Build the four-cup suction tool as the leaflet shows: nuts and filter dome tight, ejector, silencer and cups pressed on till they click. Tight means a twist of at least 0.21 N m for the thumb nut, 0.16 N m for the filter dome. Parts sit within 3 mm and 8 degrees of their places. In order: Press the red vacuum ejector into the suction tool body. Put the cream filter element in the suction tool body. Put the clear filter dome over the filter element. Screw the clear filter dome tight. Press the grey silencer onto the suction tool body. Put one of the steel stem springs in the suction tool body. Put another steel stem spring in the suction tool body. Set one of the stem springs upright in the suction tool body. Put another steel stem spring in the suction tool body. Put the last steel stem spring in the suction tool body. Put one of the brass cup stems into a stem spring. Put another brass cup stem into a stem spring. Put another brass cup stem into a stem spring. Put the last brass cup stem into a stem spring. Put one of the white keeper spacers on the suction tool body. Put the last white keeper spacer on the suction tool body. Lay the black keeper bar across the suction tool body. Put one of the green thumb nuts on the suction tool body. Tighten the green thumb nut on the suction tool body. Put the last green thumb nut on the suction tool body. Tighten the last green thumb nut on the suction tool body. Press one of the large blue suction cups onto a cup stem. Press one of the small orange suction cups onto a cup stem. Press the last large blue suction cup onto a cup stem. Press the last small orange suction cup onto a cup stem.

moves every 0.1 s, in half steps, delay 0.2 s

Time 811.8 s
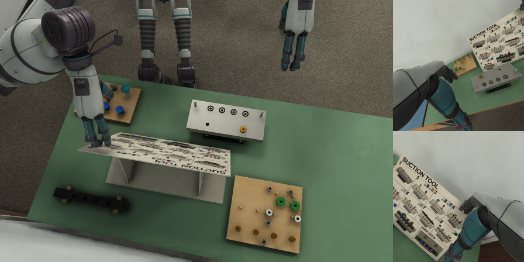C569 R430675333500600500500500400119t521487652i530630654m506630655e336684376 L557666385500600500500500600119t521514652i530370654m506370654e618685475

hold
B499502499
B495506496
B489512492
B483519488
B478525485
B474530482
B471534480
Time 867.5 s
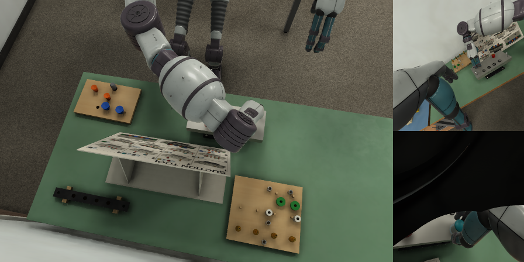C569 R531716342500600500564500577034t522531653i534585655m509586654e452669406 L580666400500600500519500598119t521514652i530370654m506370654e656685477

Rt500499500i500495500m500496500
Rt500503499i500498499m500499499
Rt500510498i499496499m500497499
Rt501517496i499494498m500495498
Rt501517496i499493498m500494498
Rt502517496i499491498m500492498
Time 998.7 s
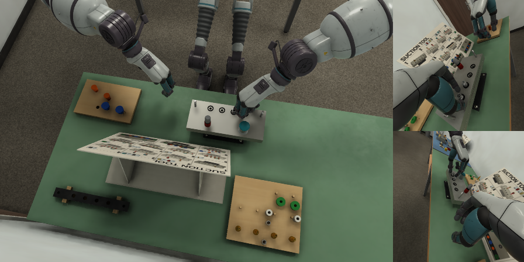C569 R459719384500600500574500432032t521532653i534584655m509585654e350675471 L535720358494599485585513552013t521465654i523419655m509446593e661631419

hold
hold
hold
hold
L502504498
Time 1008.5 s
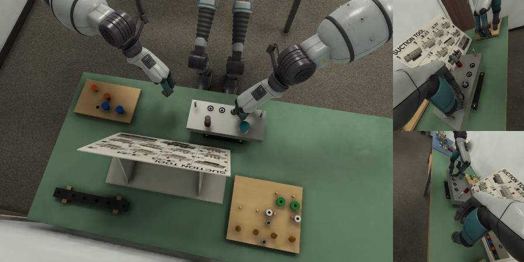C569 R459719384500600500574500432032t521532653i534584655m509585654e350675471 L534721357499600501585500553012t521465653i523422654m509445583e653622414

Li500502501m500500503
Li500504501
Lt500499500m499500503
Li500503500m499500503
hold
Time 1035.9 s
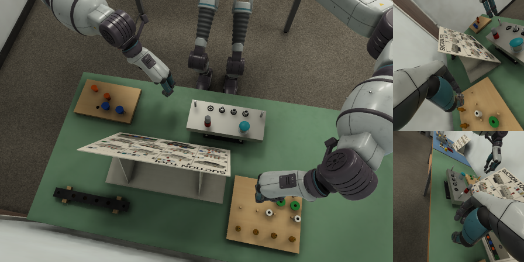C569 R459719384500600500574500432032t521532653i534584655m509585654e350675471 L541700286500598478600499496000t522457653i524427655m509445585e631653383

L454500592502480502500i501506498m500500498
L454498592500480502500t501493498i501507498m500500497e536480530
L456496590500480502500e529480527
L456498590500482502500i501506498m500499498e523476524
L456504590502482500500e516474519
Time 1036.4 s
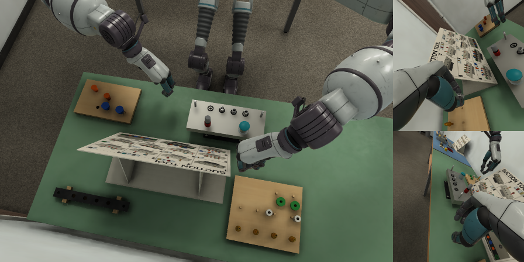C569 R459719384500600500574500432032t521532653i534584655m509585654e350674471 L529699308503598479599500513000t521457653i524427655m509445582e641647391

L452496588500482500500
L454498590500480502500
L458500591500480502500
L458498589502480502500
L456496590502480500500e486468503
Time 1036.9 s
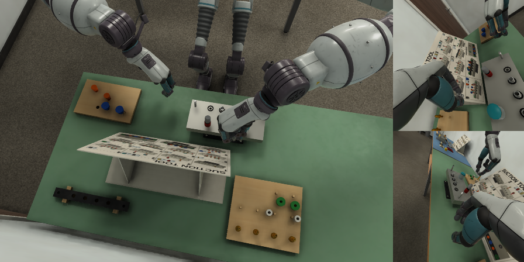C569 R459719384500600500574500432032t521532653i534584655m509585654e350674471 L518699331506598479595500530000t521457653i524427655m509444581e643639396

L454496590502480500500e479470498
L452498590500482500500e475468495
L455500586500482500500e470466491
L460506579500482500500e465470488
L470516558502486500500
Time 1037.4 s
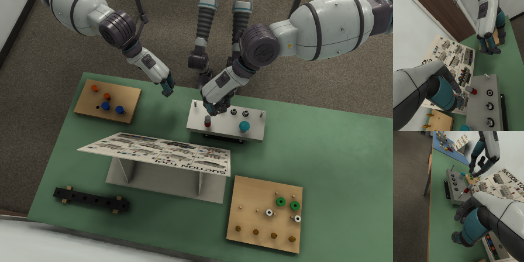C569 R459719384500600500574500432032t521532653i534584655m509585654e350674471 L507699353510598481589500546000t521457653i524427655m509444581e638631395

L481528538502492500500
L492540520
L496546509t502495499i500505499
L498546502t502496499i500504499m500501501
L498546500m500501502e497526484
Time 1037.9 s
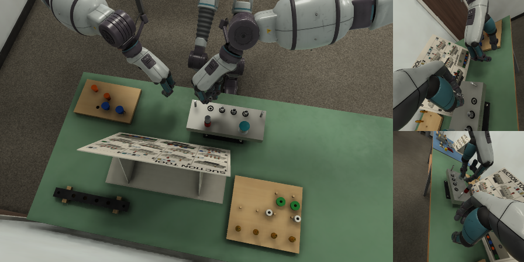C569 R459719384500600500574500432032t521532653i534584655m509585654e350675471 L503706363511598482586500552000t521457653i524427655m509444581e632629392

L500542500m500501503
L500536498
L502528500
L500520500
L500516500
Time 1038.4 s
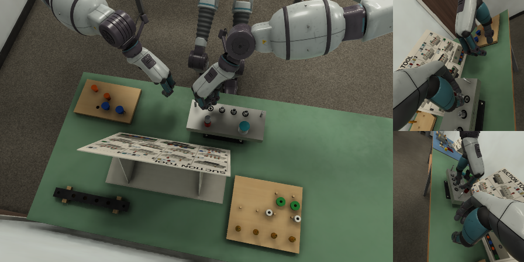C569 R459719384500600500574500432032t521532653i534584655m509585654e350674471 L503716363511598483586499552000t522457653i524427655m509446584e631634389

L500514500
L502510500
hold
hold
hold
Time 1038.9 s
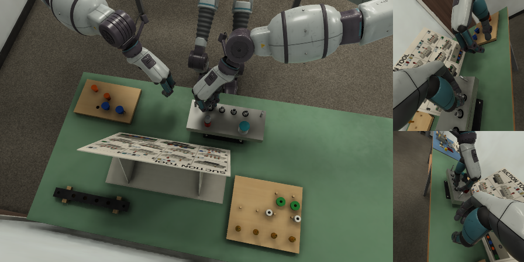C569 R459719384500600500574500432032t521532653i534584655m509585654e350674471 L503719363511598483586500552000t522457653i524427655m509446584e631636388

hold
L500500502496498501500
L502502502494498503500
L505502503494500503500
L505502503
L505502503496500501500
L502502502494500501500
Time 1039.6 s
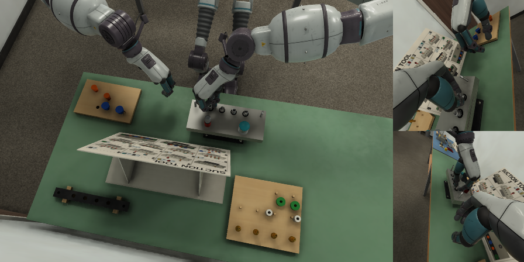C569 R459719384500600500574500432032t521532653i534584655m509585654e350674471 L503719363510597480585503552000t522457653i524427655m509446584e633637389

L502502502
hold
hold
hold
hold
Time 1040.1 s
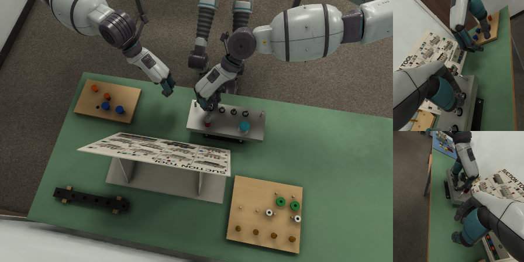C569 R459719384500600500574500432032t521532653i534584655m509585654e350674471 L504719363509597477585504552000t522457653i524427655m509446584e633637389

L498502500
hold
hold
L500502498
hold
L500500500
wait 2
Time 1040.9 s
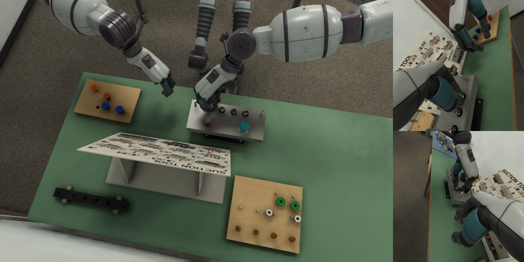C569 R459719384500600500574500432032t521532653i534584655m509585654e350674471 L504720363509597477585504552000t522457653i524427655m509446584e633637389

hold
L500502500
Lt500496499m500500501
L498504500
hold
L500504500
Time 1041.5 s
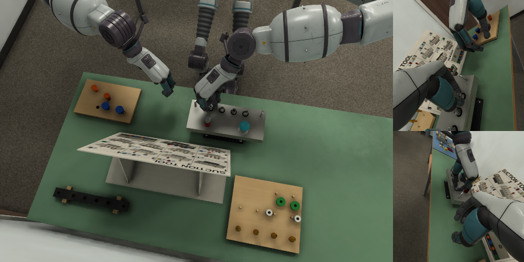C569 R459719384500600500574500432032t521532653i534584655m509585654e350674471 L504720363509597477585504552000t522457653i524427655m509446585e633637389

hold
hold
L500500500
Lt501495499i501505499
L500498500502500502500m500500499
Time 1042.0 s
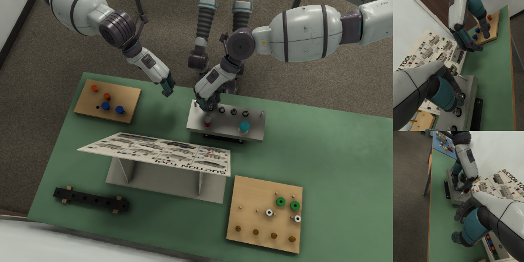C569 R459719384500600500574500432032t521532653i534584655m509585654e350674471 L503720363509597477585504552000t522457653i524427655m509446585e633638389

L500498498504500501500t501496499i501504499
L500498498507500503500
L500500498509500502500m500500501e507506503
L500500498511500502500e506508501
L501500496511500502500
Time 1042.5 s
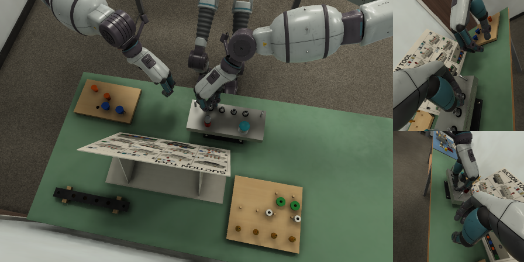C569 R459719384500600500574500432032t521532653i534584655m509585654e350674471 L503720363508598481585503552000t522457653i524427655m509446584e634638389

hold
hold
hold
hold
hold
L500502500
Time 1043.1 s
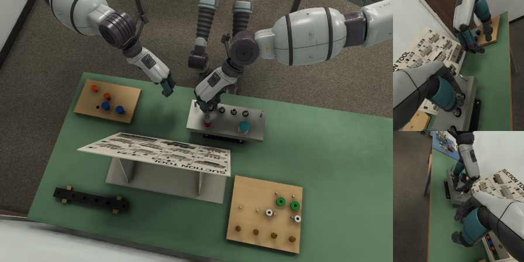C569 R459719384500600500574500432032t521532653i534584655m509585654e350674471 L503720363507599485585502552000t522457653i524427655m509446585e634639389

hold
L500504500
hold
hold
hold
Lt501498499i500502499
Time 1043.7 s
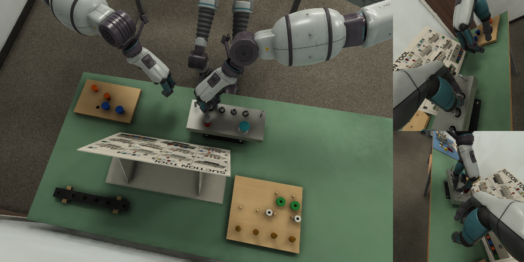C569 R459719384500600500574500432032t521532653i534584655m509585654e350674471 L503721363507599485585502552000t522457653i524427655m509446585e634639389

Lt499500500i500501500
Lt500501500i500499500
hold
Lt500501500i500499500
Li500498500
Lt500505500i499495500
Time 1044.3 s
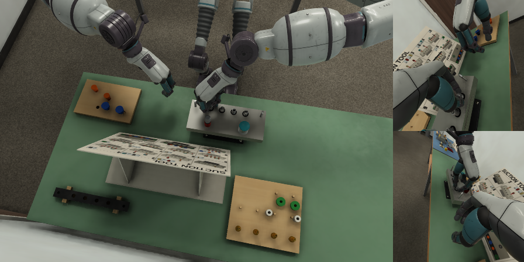C569 R459719384500600500574500432032t521532653i534584655m509585654e350674471 L503721363507599485585502552002t521459653i524426655m509446585e634639389

Lt500506500i499493500m500500503
hold
Lm500499504
Lm500500503
Lm500500503
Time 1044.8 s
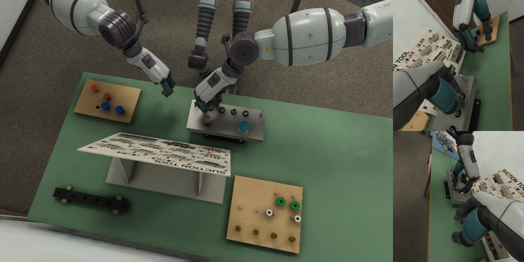C569 R459719384500600500574500432032t521532653i534584655m509585654e350674471 L503721363507599485585502552012t521464654i523419655m509446588e634639389

hold
Lm500500502
Lm500500502
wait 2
L500486500
L500470498
L500454498
L500450500
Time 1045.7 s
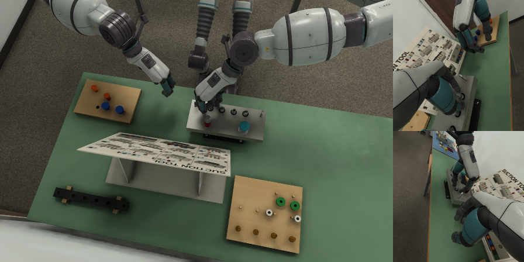C569 R459719384500600500574500432032t521532653i534584655m509585654e350674471 L503719363507599485585502552012t521465653i523419655m509446593e635637390

L503448495
L504454487t500499500i500502500e507484513
L508462468502498500500e508494509
L511474449504496501500
L517486428504494501500
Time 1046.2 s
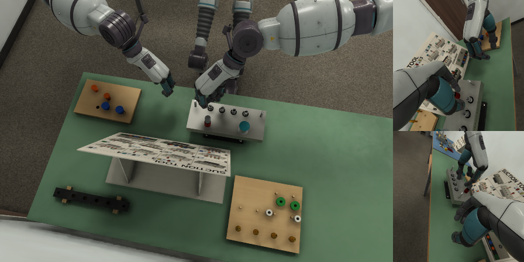C569 R459719384500600500574500432032t521532653i534584655m509585654e350675471 L504707361507599485585502552012t521465653i523419655m509446593e636632393

L519498419502492502500
L522502410502492502500e503518495
L521500408503492504500e500520492
L521502408503494504500e498518490
L521500408503494504500e492512489
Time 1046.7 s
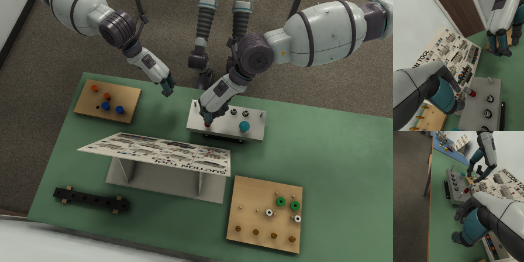C569 R459719384500600500574500432032t521532653i534584655m509585654e350675471 L508705342506599489582501557011t521464653i523420655m509446593e637635392

L521504408502492502500e487516486
L519502407502492502500e485514485
L517500407502492502500e483512483
L519500409502494502500e480514481
L521502408502492502500
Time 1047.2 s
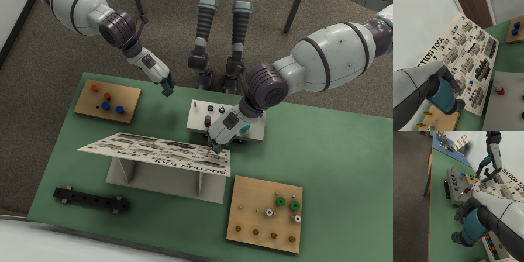C569 R459719384500600500574500432032t521532653i534584655m509585654e350674471 L513705319504600493579501562011t521464653i523420655m509446593e633638389

L521502406501492504500
L521502405501492504500
L521502405502494502500m499500500
L519500405502494502500
L519502407502492502500e462528472
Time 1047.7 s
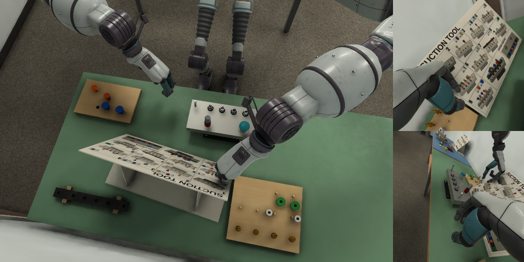C569 R459719384500600500574500432032t521532653i534584655m509585654e350674471 L518705296502600496575501566011t521464653i523420655m509446593e626642383

L521502406502492502500e460530473
L523504408502492502500e457524476
L519506417500492502500
L515516430500494502500
L506524446
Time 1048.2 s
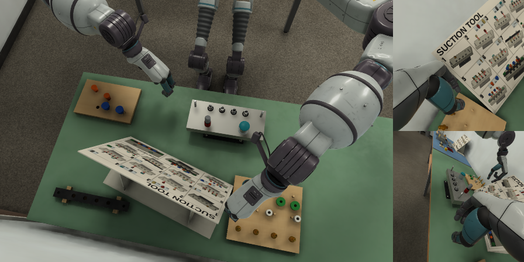C569 R459719384500600500574500432032t521532653i534584655m509585654e350675471 L524706273501600500571500571010t521464653i523421655m508446593e615648376

L503538463
L498548478
L497546484
L498540488
L498532490
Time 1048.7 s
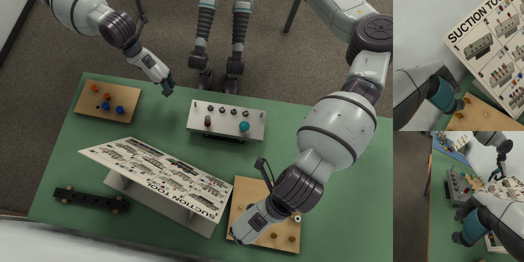C569 R459719384500600500574500432032t521532653i534584655m509585654e350675471 L525714262500600500569500572010t521464653i523421655m508446593e608654372

L497518496
L498508498
hold
hold
hold
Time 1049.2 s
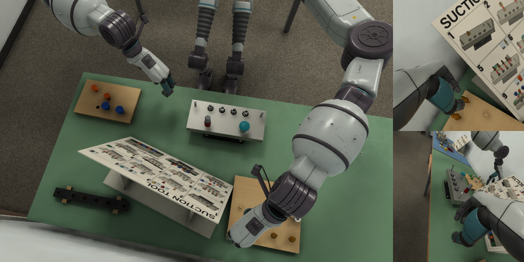C569 R459719384500600500574500432032t521532653i534584655m509585654e350675471 L524719261500600500569500572010t521464653i523421655m508446593e607657371

L502510500e502512498
L502520500
L500530500
L498530500
L498528500
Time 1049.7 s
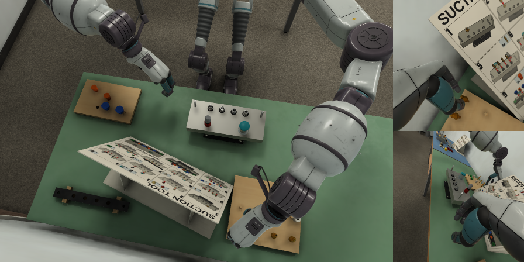C569 R459719384500600500574500432032t521532653i534584655m509585654e350675471 L524723261500600500569500572010t521464653i523421655m508446593e607659371

L500522500
L500514500
L500510500
hold
hold
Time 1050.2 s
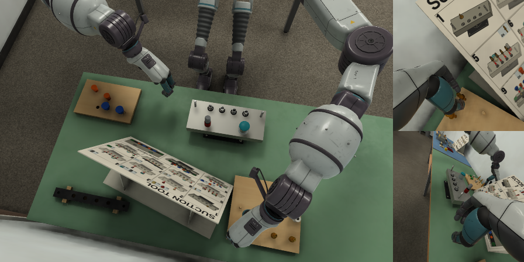C569 R459719384500600500574500432032t521532653i534584655m509585654e350675471 L524728261500600500569500572010t521464653i523421655m508446593e607661371

L500500500
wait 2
Lt500496500i500505500
Lt500494500i500506500
Lt500494500i501507500
Lt500494500i501507500
Lt500495500i501507500
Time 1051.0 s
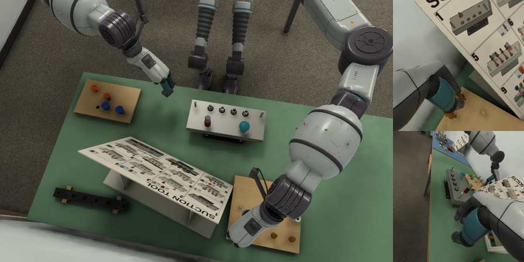C569 R459719384500600500574500432032t521532653i534584655m509585654e350675471 L524728261500600500569500572003t521459654i524426655m508446593e607661371

Lt500499499i500503499
Lt501496498i501505498m501500499
Lt501492497i501508497m501500496
Lt501489497i501510497
L500500500m500500496
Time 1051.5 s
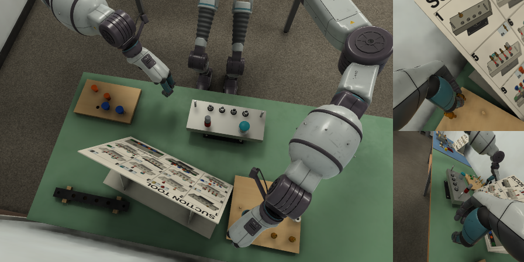C569 R459719384500600500574500432032t521532653i534584655m509585654e350675471 L524728261500600500569500572000t521458653i524429655m509446591e607661371

Li502510497m500500496
Lm500500496
Lm500500496
hold
Lm500500496
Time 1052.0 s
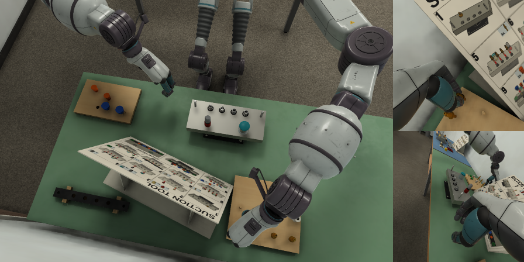C569 R459719384500600500574500432032t521532653i534584655m509585654e350675471 L524728261500600500569500572000t521457653i525430655m509445585e607661371

hold
L500498500m500500496e500506500
L500496498e500510500
L500490498m500499498e500506500
L500490498
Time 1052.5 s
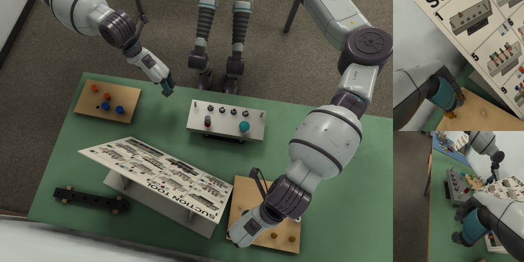C569 R459719384500600500574500432032t521532653i534584655m509585654e350674471 L524728260500600500569500572000t521457653i525430655m509445580e607662371

L498484498
L500484500
L500484502
L500484500
L498482500
